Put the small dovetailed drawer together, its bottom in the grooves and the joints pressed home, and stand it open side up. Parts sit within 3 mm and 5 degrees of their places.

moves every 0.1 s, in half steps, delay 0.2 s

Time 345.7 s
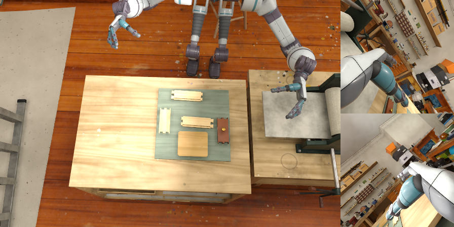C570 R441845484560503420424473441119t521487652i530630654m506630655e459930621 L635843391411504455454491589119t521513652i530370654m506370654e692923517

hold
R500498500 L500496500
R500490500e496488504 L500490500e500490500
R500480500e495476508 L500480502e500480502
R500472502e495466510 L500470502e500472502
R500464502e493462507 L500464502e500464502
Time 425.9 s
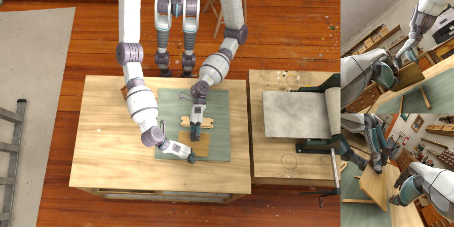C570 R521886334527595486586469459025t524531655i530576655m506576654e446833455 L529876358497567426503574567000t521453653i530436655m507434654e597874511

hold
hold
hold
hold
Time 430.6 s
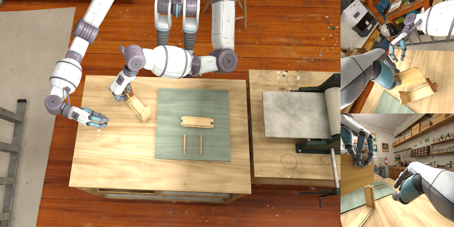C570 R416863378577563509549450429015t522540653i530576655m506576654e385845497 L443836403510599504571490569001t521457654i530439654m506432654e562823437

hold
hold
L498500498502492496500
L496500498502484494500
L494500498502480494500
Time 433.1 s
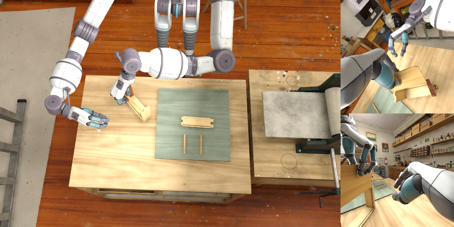C570 R416863378577563509549450429015t522540653i530576655m506576654e385845497 L443845403513599509560486579001t521456653i529438655m506432654e559824437

L500500500500504502500
L500500500500508506500
L502500500500506506500
hold
hold
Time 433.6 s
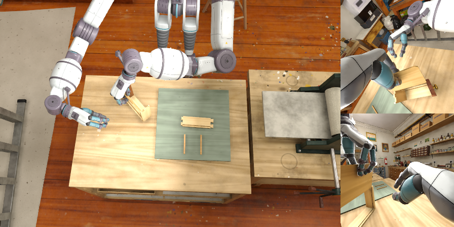C570 R416863378577563509549450429015t522540653i530576655m506576654e385845497 L443845403510599508563487577001t521456653i529438655m506432654e561825438

hold
hold
hold
L500502500
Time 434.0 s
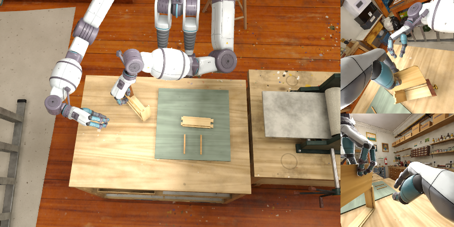C570 R416863378577563509549450429015t522540653i530576655m506576654e385845497 L443845403510599508563488577001t521456653i529438655m506432654e561825438

L502506502498502502500
L502508502
L502506502498500502500
L502502506496500502500
L503504508494500502500
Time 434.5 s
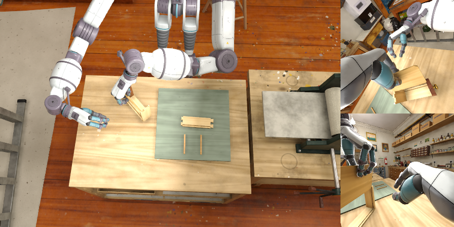C570 R416863378577563509549450429015t522540653i530576655m506576654e385845497 L443846403509599507564489576001t521456653i529438655m506432654e563826439

L501502508494500502500
L500500506
L500500506
L500502504500500502500
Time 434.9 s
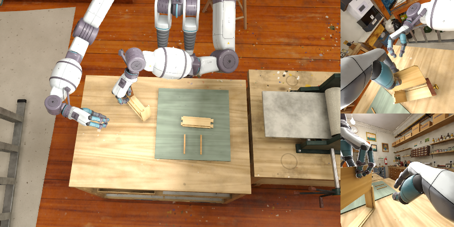C570 R416863378577563509549450429015t522540653i530576655m506576654e385845497 L444846404508600503564493577001t521456653i529438655m506432654e564827439

L504504502500500504500
L508504503500500506500
L510504503499500508500
L510502501497500508500
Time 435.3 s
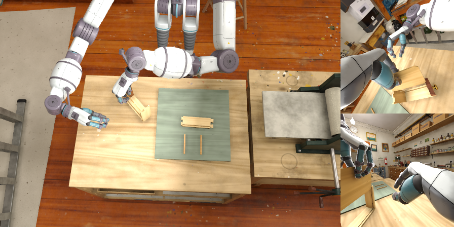C570 R416863378577563509549450429015t522540653i530576655m506576654e385845497 L444847405506600503564494577000t521456653i529438655m506432654e566828440

L506502498
L502500500500500502500
hold
hold
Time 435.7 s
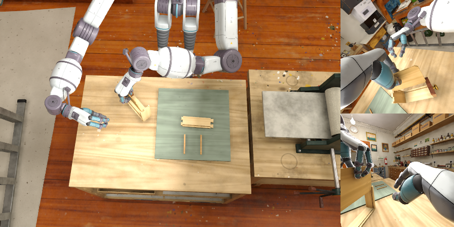C570 R416863378577563509549450429015t522540653i530576655m506576654e385845497 L445847405502600501564498577000t521456653i529438655m506432654e569830442

hold
hold
L506506502498500506500
L512510505493502511500
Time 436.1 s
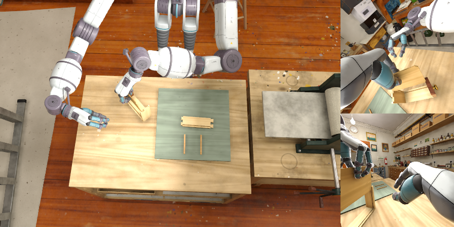C570 R416863378577563509549450429015t522540653i530576655m506576654e385845497 L445847405502600502564497577000t521456653i529438655m506432654e569830442

L513518507493502509500
L509520507493500507500
L503532506
L502542504498500502500
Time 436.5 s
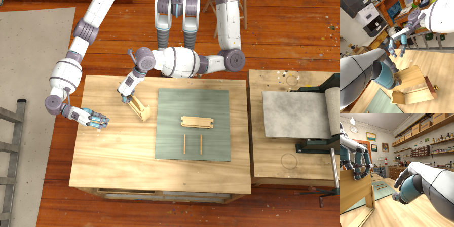C570 R416863378577563509549450429015t522540653i530576655m506576654e385845497 L447851406495600497564505576000t521456653i529438655m506432654e575834445

L498552502e513518517
L500558500e511518517
L500560500e509522519
L500562502e508526521
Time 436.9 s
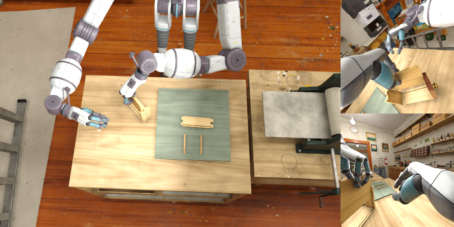C570 R416863378577563509549450429015t522540653i530576655m506576654e385845497 L447861407495600497564506576000t521456653i529438655m506432654e577838449

L500554500500500502500e507522519
L500546500e505516516
L500538502
L500528502
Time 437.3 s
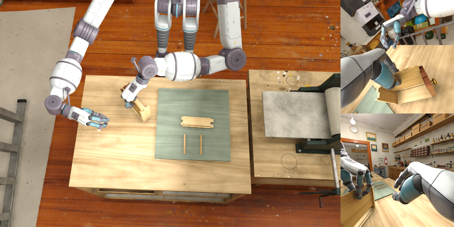C570 R416863378577563509549450429015t522540653i530576655m506576654e385845497 L447872407494600497564506576000t521456653i529438655m506432654e578843453

L500518502
L500514500
L500510500
L500510500
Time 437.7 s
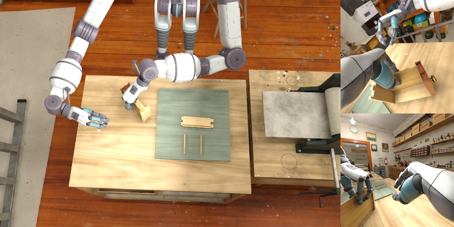C570 R416863378577563509549450429015t522540653i530576655m506576654e385845497 L447877407494600497564506576000t521456653i529438655m506432654e578845454

hold
hold
hold
R500500500
Lt503492498i500503499
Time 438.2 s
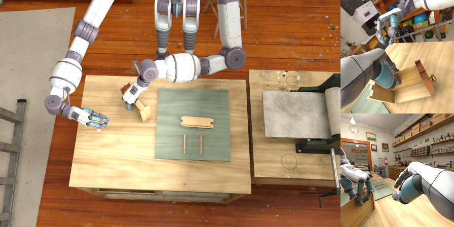C570 R416863378577563509549450429015t522540653i530576655m506576654e385845497 L447878407494600497564507576000t521456653i529438655m506432654e578845455

Lt501497500i500501500m500501500
Lt500501500i500499500m500499500
hold
Lt500501499i500499500
Lm500499500
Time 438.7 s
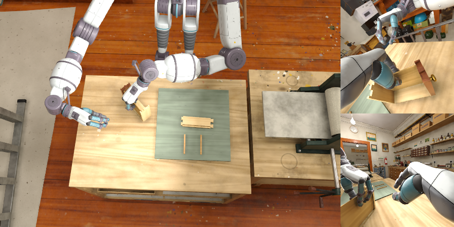C570 R416863378577563509549450429015t522540653i530576655m506576654e385845497 L447878407494600497564506576003t521457654i529436655m506431654e578845455

Lt500503500i500497501m500497500
Lt500506500i500492500m500493500
Lt500508500i500484501m500490500
Lt500510500i500485499m500488500
Li500487499m500491500
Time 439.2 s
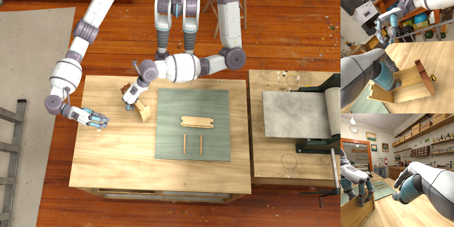C570 R416863378577563509549450429015t522540653i530576655m506576654e385845497 L447878407494600497564507576016t521463653i529429655m506425654e579845455

Lt501504500i500494499
Lt501500500
hold
hold
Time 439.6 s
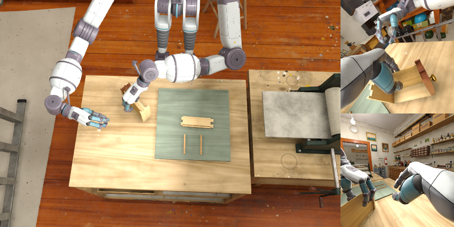C570 R416863378577563509549450429015t522540653i530576655m506576654e385845497 L447878407494600497564507576032t522468653i529416655m506416654e578845455

Lt500499500
hold
L500494500
L500484500
L500466500
L500454500
L498442500
L498442500e494474475
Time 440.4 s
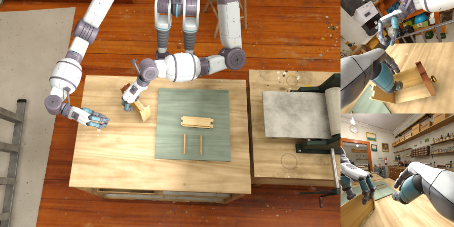C570 R416863378577563509549450429015t522540653i530576655m506576654e385845497 L447873407494600496564507576031t522468653i529416655m506416654e578843453

L500460500
hold
hold
hold
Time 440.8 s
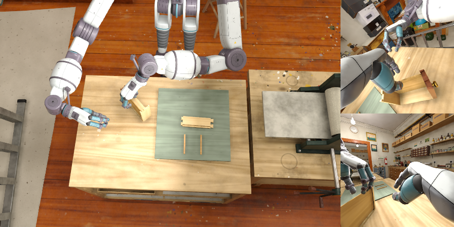C570 R416863378577563509549450429015t522540653i530576655m506576654e385845497 L447864407494600497564507576031t522468653i529416655m506416654e578840450

hold
hold
L498500500
hold
hold
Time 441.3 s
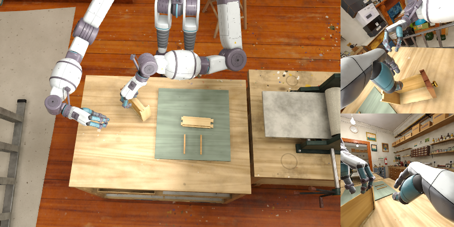C570 R416863378577563509549450429015t522540653i530576655m506576654e385845497 L447864407494600497564507576031t522468653i529416655m506416654e577840450

hold
R516498501504502504500t500497500i500503500m500503500 L502486498
R536496503507506509500t500493500i500507500m500507500 L508470495498502504500
R568492506511508517500t500490500i500510500m500510500 L530448482491508509500
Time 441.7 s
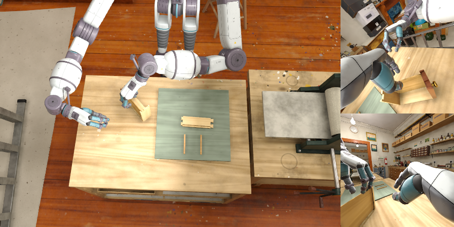C570 R417863378577564509549451428016t521540653i530576655m506576654e385845498 L447863407494600497564506576031t522468653i529416655m506416654e577840450

R594488508514512525500t500489500i500511500m500511500 L553438470487512515500
R612484509518514530500t500489500i500511500m500511501 L570430460484514519500
R616486509518514530500t500489500i500511500m500511501 L580436452484516521500
R616488509518514530500t500488500i500511500m500511500 L582442449484516523500e608470523
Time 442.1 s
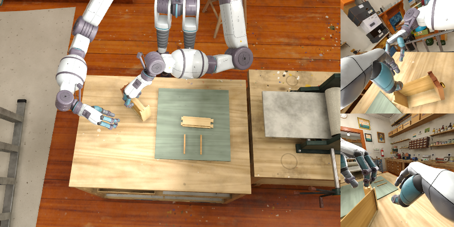C570 R434861379566574511550468420041t521528653i530589655m506589654e382847503 L455850401484598489569519570031t522468653i529416655m506416654e590836450

R614490507518514530500t500488500i500511500m500511500 L583444447484518523500
R616496507518514530500t500488500i500511500m500511500 L583444447484518523500
R616502507520514530500t500491500i500509500m500509500 L585444445482516525500
R616508507519514532500 L587446447482516525500
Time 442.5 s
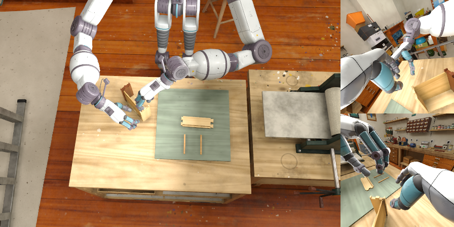C570 R458860381550585517546490412068t521514654i530603655m506602655e382844499 L472838389467592480572538558031t522468653i529416655m506416654e612829455

R614510507516514531500 L587446447484518523500
R612518509506518529500 L583446445484518523500
R607522511498522526500 L581448444484516523500e552472526
R605528515492526523500 L576450448484514521500e532502529
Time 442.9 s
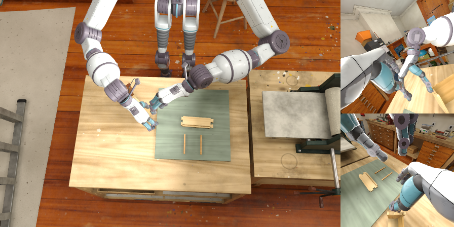C570 R481863383533592522536509407079t521509654i530608655m506608655e392843487 L488826378450583474571556543031t522468653i529416655m506416654e629818460

R607532515488526523500 L572454452486514521500e514520525
R607538513488528525500 L555464462489510515500
R607542511488528527500 L532480477493506509500
R605548513488526525500 L513492489
